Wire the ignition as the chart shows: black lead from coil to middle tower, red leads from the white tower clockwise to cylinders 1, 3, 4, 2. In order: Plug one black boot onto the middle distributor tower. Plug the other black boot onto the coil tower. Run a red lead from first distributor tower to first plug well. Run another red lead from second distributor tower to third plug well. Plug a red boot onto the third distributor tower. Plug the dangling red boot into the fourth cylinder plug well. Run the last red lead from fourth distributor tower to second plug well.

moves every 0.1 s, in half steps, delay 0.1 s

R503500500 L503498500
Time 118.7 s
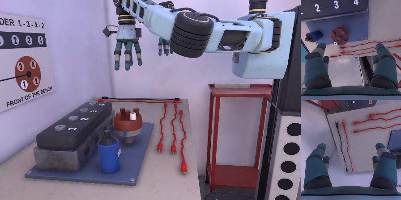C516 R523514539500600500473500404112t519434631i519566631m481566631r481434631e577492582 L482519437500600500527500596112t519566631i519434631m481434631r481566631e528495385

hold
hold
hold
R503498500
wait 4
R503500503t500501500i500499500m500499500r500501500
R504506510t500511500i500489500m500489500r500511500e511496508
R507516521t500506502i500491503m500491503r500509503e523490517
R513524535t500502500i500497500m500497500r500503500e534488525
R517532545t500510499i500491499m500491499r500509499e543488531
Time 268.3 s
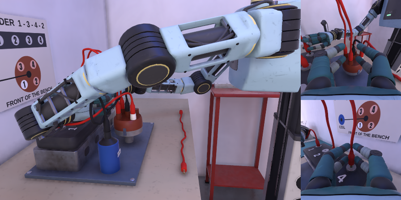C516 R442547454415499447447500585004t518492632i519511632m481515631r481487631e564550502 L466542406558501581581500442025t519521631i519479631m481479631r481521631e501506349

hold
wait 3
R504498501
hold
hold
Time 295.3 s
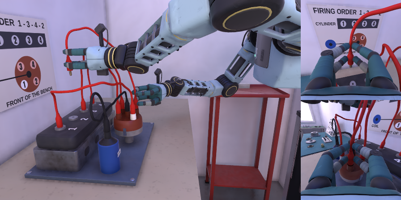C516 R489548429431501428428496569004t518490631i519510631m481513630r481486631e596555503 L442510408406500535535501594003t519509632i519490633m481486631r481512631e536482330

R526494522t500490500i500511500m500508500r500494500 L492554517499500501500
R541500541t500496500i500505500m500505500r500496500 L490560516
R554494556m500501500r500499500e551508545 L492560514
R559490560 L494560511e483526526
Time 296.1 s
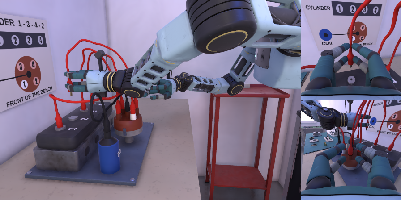C516 R501545442430501428428496570024t518480631i519520631m481520631r481480631e608555514 L439529412406500535535502593003t519509632i519490633m481486631r481512631e530492338

L499562501
L501558501
L504554501
L506542500
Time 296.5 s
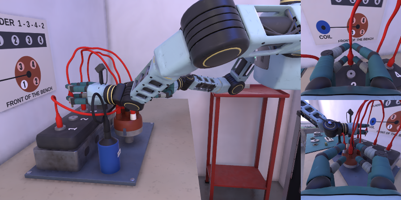C516 R502544442431501428428496569024t518480631i519520631m481520631r481480631e609555515 L438537412407500536536502593003t519509632i519490633m481486631r481512631e529497340

L503530500
L503518500
hold
hold
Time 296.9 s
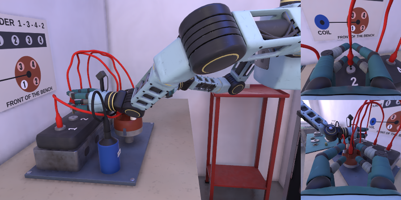C516 R502544443431501428428496569024t518480631i519520631m481520631r481480631e609555514 L439542412406501535535502594003t519509632i519490633m481486631r481512631e528499341

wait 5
R500500500
hold
hold
hold
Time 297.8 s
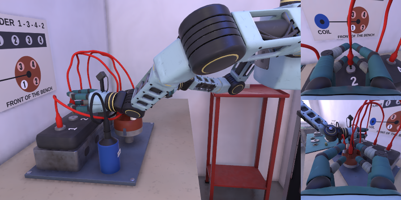C516 R502544443431501428428496569024t518480631i519520631m481520631r481480631e609555514 L439543412406501535535502594003t519509632i519490633m481486631r481512631e528500341

hold
hold
L497500503
L493500504
L493504504
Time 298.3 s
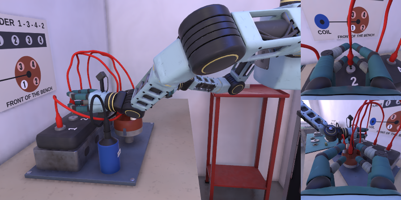C516 R502544443431501428428496569024t518480631i519520631m481520631r481480631e609555514 L438543412406501535535502594003t519509632i519490633m481486631r481512631e528500342

L497506503
L500510500
L503510500
L503512500
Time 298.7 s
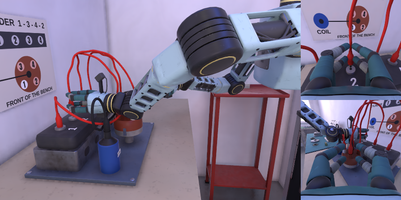C516 R502544443431501428428496569024t518480631i519520631m481520631r481480631e609555514 L437544413406500535535502594003t519509632i519490633m481486631r481512631e528500343

L503512500
L501512501
L503512500
L503510500
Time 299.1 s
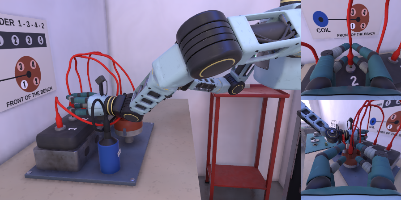C516 R502544443431501428428496569024t518480631i519520631m481520631r481480631e609555514 L437546413406500535535502594003t519509632i519490633m481486631r481512631e528502343

hold
hold
L500502500
hold
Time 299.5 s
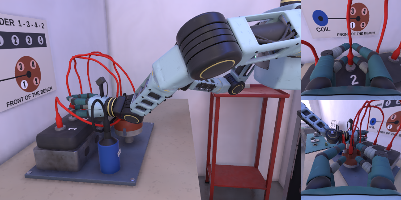C516 R502544443431501428428496569024t518480631i519520631m481520631r481480631e609555514 L438547413406500535535502594003t519509632i519490633m481486631r481512631e527502344

hold
L500504500t500483491i500524487m500521490r500481491
L500508500t500476486i500534478m500531482r500472483
L500514500t500474484i500536475m500534479r500469480
L500518500i500536475r500469480
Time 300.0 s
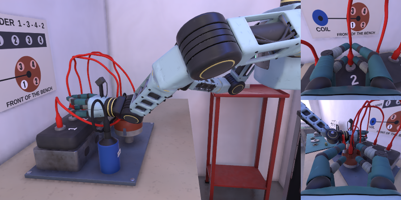C516 R502544443431501428428496569024t518480631i519520631m481520631r481480631e609555514 L438547413406500535535502594003t519509632i519490632m481486631r481512630e527503344

L501522499r500469481
L500522500
L501526499
L500530500i500536475
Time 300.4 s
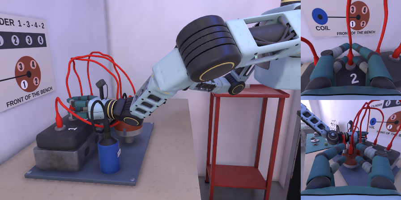C516 R502544443431501428428496569024t518480631i519520631m481520631r481480631e609555514 L438548413406500535535502594002t519509632i519490632m481487631r481511630e527504345

L500530500
L500526500
R497500500
L500522500
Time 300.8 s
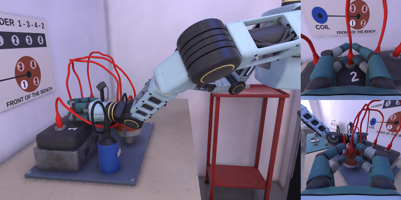C516 R502544443431500428428496569024t518480631i519520631m481520631r481480631e609555514 L438550413406499535535502594002t519509632i519490632m481487631r481511630e527505346

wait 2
L499516501
L499512501
L499504501
L500498500
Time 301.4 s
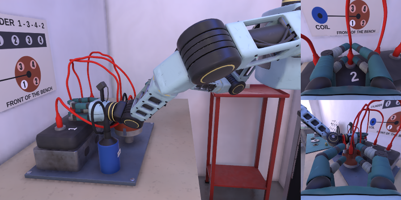C516 R502544443431501428428496569024t518480631i519520631m481520631r481480631e608555514 L438550413406500535535502594002t519509632i519490632m481487631r481511630e527505346

L500494500
L500492500
L500492500
hold
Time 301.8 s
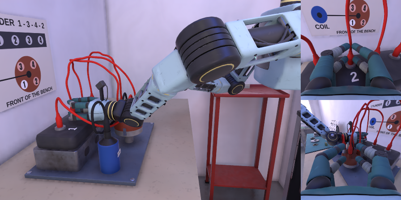C516 R502544443431501428428496569024t518480631i519520631m481520631r481480631e608555514 L438550413407501536536502593002t519509632i519490632m481487631r481511630e527504344

hold
L500490500
L500488500
hold
Lt500474485i500536476
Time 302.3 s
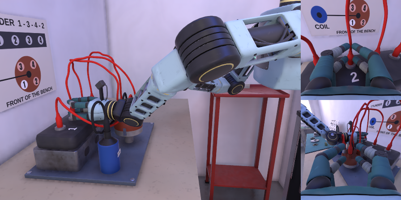C516 R502544443431501428428496569024t518480631i519520631m481520631r481480631e609555514 L437549412407501536536502593002t519509632i519490632m481487631r481511630e527504344

L501492501t500481489i500528483m500526486r500476487
L501494501t500495496i500510494m500511495r500491496
Lt500510499i500491499m500494500r500508501
Lt500512499i500488499m500492500r500509501
Lt500512500i500487500m500491500r500509501
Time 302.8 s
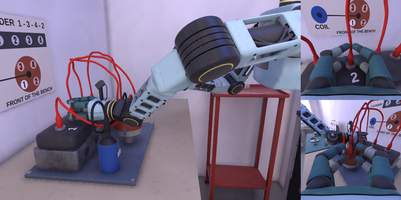C516 R502544442431501428428496569024t518480631i519520631m481520631r481480631e609555515 L437549412407501536536502593005t519511631i519489631m481486631r481514630e528504344

Lt500505500i500493500m500495500r500505500
L501504501i500498500m500499500r500502500
L503502500t500499500
L508500500i500501500r500499500
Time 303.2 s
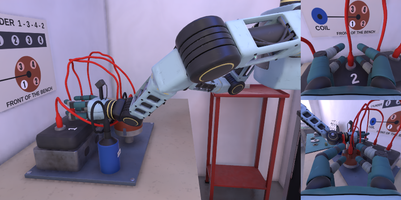C516 R502544443431501428428496569024t518480631i519520631m481520631r481480631e609555514 L437549413407500536536502593027t519522631i519478631m481478631r481522631e527504344

L516496496
L528490491
L537480485
L541464484e512474467
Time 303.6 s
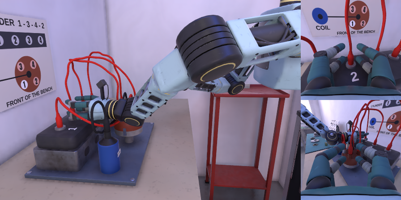C516 R502544443431501428428496569024t518480631i519520631m481520631r481480631e609555514 L439548412407501536536502593026t519521631i519479631m481479631r481521631e528503343

L539446483
L532434484
L522428486
L517424486
